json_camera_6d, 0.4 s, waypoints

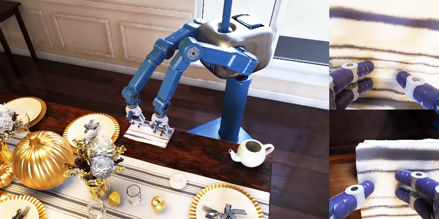R -171 84 1682, 7 72 69, 94 18 -29, 24, tips 0 -20 145, 12 21 147, -12 21 147. L -35 130 1627, -9 69 72, -95 -26 14, 26, tips 0 23 145, 12 -20 146, -12 -21 146. Camera 1220, -2 -73 -68
{"right": {"position": [-0.171, 0.084, 1.682], "rotation": [0.331, -0.668, 0.666, 0.941, 0.180, -0.288], "gripper": 0.024, "thumb": [0.000, -0.020, 0.145], "index": [0.012, 0.021, 0.147], "middle": [-0.012, 0.021, 0.147]}, "left": {"position": [-0.035, 0.130, 1.627], "rotation": [-0.287, 0.675, -0.680, -0.954, -0.264, 0.140], "gripper": 0.026, "thumb": [0.000, 0.023, 0.145], "index": [0.012, -0.020, 0.146], "middle": [-0.012, -0.021, 0.146]}}

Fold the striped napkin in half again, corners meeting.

{"right": {"position": [-0.172, 0.086, 1.684], "rotation": [0.319, -0.673, 0.667, 0.945, 0.173, -0.277], "gripper": 0.030, "thumb": [0.000, -0.026, 0.146], "index": [0.012, 0.021, 0.147], "middle": [-0.012, 0.021, 0.147]}, "left": {"position": [-0.034, 0.131, 1.627], "rotation": [-0.287, 0.676, -0.679, -0.955, -0.262, 0.141], "gripper": 0.030, "thumb": [0.000, 0.024, 0.145], "index": [0.012, -0.026, 0.148], "middle": [-0.012, -0.022, 0.147]}}
